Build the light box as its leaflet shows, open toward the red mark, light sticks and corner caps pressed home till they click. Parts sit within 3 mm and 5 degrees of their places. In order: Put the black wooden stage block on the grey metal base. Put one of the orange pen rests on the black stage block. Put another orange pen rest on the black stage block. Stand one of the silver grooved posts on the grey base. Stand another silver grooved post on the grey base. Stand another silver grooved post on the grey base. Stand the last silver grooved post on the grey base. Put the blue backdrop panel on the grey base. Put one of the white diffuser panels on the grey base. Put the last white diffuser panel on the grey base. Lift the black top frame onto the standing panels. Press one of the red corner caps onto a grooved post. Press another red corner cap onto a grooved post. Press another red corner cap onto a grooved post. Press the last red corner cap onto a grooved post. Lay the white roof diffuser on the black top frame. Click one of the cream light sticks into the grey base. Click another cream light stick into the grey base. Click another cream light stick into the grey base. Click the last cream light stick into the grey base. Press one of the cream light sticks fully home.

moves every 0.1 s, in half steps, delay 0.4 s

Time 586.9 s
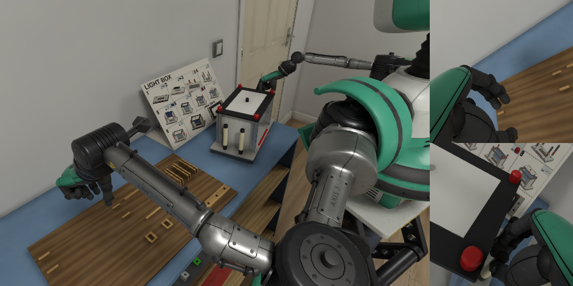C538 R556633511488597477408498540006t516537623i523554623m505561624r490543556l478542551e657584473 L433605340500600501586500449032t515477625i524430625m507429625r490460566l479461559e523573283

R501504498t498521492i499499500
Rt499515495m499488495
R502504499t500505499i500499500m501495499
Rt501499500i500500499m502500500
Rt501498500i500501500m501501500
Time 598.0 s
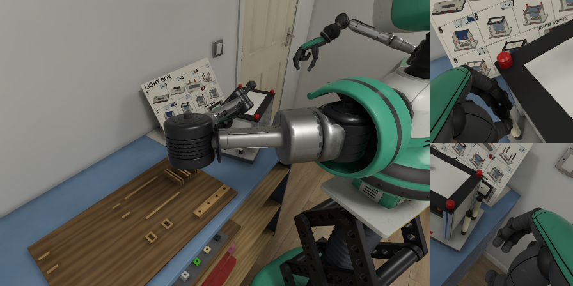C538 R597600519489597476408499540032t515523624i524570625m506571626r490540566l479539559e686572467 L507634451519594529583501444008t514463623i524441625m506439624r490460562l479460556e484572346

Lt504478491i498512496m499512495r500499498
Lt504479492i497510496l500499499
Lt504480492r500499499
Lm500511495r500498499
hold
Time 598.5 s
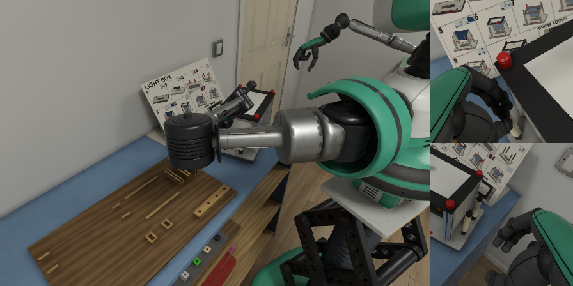C538 R597600519489597476408499540032t515523624i524570625m506571626r490540566l479539559e686572467 L507633451519594529583501444008t514463623i525441625m506439625r490459558l479459552e484572347

hold
Lt504478491i498512496m500512495
L501502498
L501504498
L502506499
L502508499
L501510498t504479492i497511496m499511495
L501512498
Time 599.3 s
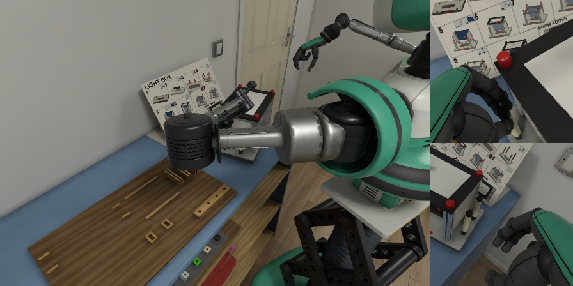C538 R597600519489597476408499540032t515523624i524570625m506571626r490540566l479539559e686572467 L507634451519594529583501444009t515464624i524441625m507440625r490457556l478458551e484572346

L501514498
L501514498
hold
Lt503477490i498512495
hold
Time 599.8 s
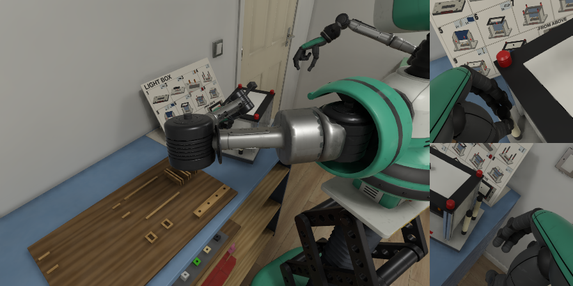C538 R598600519489597477408499540032t515523624i524570625m506571626r490540566l479539559e686572467 L507634451518594529583502444009t516464624i523440625m507440624r490457556l478458551e484572346

hold
L501510498t503475489i498513495m499512495
L501506498t503473488m499513494
L501504498i498514494
L501502498t503479492i498510496m499510496
Lt501493498i499503499m500504499
Lt500501500i500499500m500499500
L501502498i500499500
Lt500502500i500498500m500498500
Lt500502500i500498500m500497500
Lt500507500i500494500m500493500r500501501l500501501
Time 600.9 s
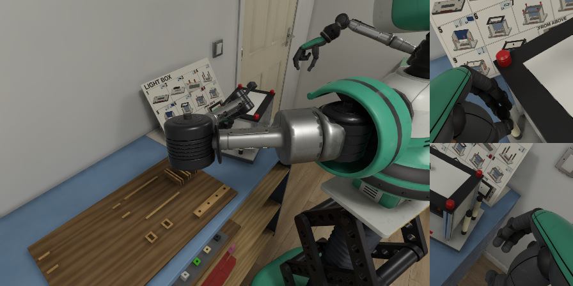C538 R598600519489597476408499540032t515523624i524570625m506571626r490540566l479539559e686572467 L507634451519594529583501444009t515465624i523441625m506440624r490457556l478458551e484572346

Lt500509500i500492500m500492500r500501502l500500503
Lm500495501r500502506l500501504
Lr500501504l501503504
Lm500499501r500501507l501502504
Ll501501504
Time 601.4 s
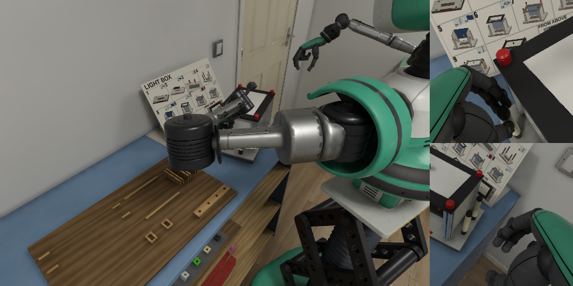C538 R597600519489597476408499540032t515523624i524570625m506571626r490540566l479539559e686572467 L507634451519594529583500444018t515469624i524436625m506435624r490457556l478459551e484572346

Lr500501503
Lt500501501r500500501
hold
hold
L500498500
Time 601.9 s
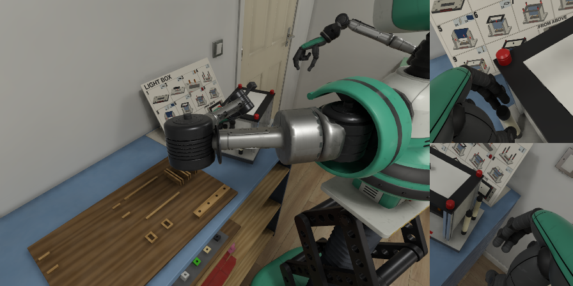C538 R598600519489597476408499540032t515523624i524570625m506571626r490540566l479539559e686572467 L507634451519594529583500444031t515476624i524430625m506430625r490459565l479461558e484572346

L501494498
L499486498
L499478496
L498470493
L496466491
L494464484
L490464476
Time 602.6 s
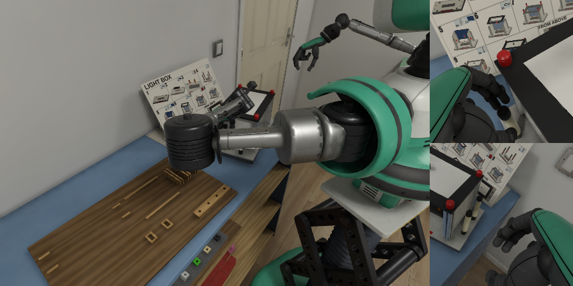C538 R597600519489597476408499540032t515523624i524570625m506571626r490540566l479539559e686572467 L507633451519594529583501444032t515477625i524430625m506430625r491460566l479461559e484572346

L485460466
L480458459
L476458452
L472462446498500501500
L468470439495500503500
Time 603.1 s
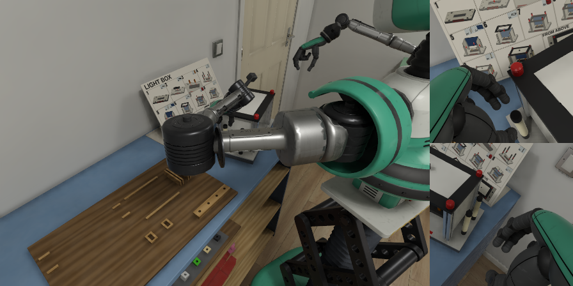C538 R598600519489597476408499540032t515523624i524570625m506571626r490540566l479539559e686572467 L506624447519594529583501444032t515477625i524430625m506430625r491460566l479461559e485570340

L463474433493500502500
L460480428493498502500
L459482426493498504500
L459480424493498504500e541512429
L459476426493498504500
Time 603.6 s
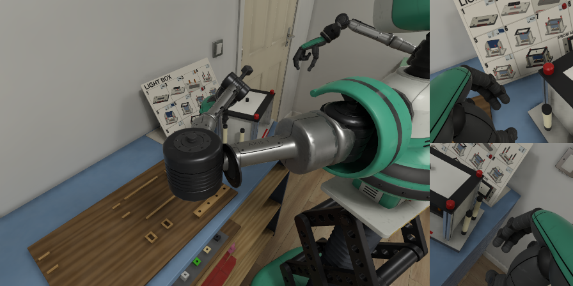C538 R598600519489597476408499540032t515523624i524570625m506571626r490540566l479539559e686572467 L499614434518594528583501444032t515477625i524430625m506430625r491460566l479461559e488568323

L461478426493500504500
L462478429493500504500e544512446
L462480429493498504500
L462480429493498504500
L462480429493498504500e542514462
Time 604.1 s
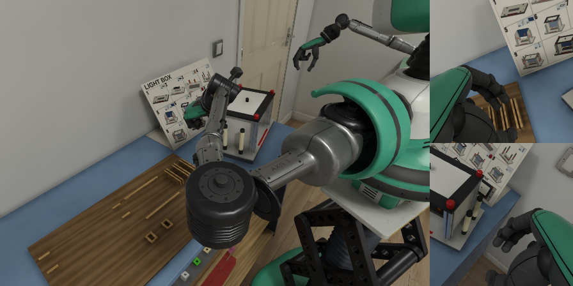C538 R598601519489597476408499540032t515523624i524570625m506571626r490540566l479539559e686573467 L488609414514597522584500445032t515477625i524430625m506430625r491460566l479461559e499570304

L462482429493498504500
L462484431493498502500
L466484436495500503500
L479490459495500503500
L489494480
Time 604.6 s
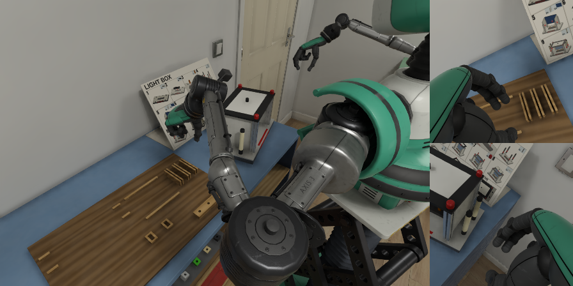C538 R598600519489597476408499540032t515523624i524570625m506571626r490540566l479539559e686573467 L477603394510598516584500446032t515477625i524430625m506430625r491460566l479461559e511573291

hold
hold
hold
hold
hold
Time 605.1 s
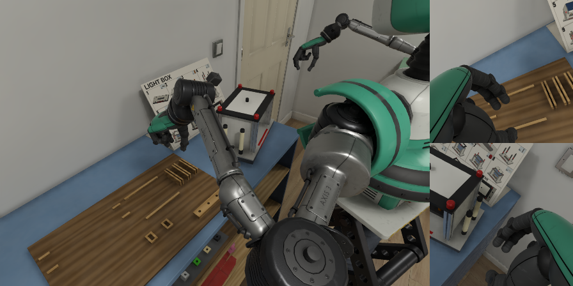C538 R598600519489597477408499540032t515523624i524570625m506571626r490540566l479539559e686573467 L470600381507599512585500447032t515477625i524430625m506430625r491460566l479461559e519575285

hold
L500500500
hold
hold
L500500500
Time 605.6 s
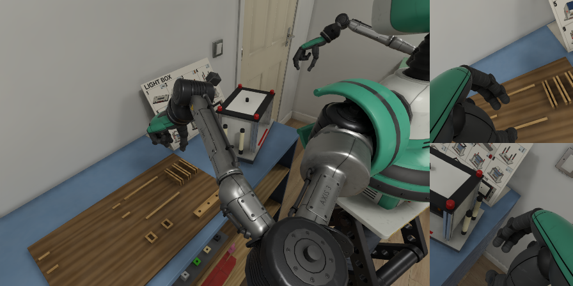C538 R598600519489597476408499540032t515523624i524570625m506571626r490540566l479539559e686573467 L470600381507599512585500447032t515477625i524430625m506430625r491460566l479461559e519575285

hold
hold
hold
hold
hold
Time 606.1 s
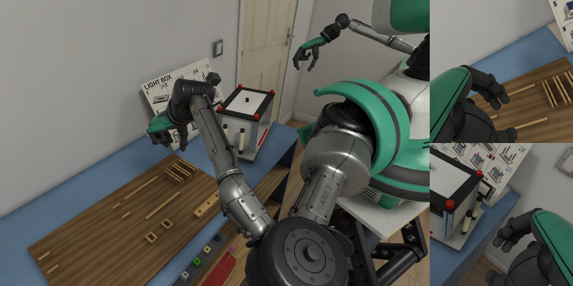C538 R598600519489597476408499540032t515523624i524570625m506571626r490540566l479539559e686573467 L470600381507599512585500447032t515477625i524430625m506430625r491460566l479461559e519575285

done
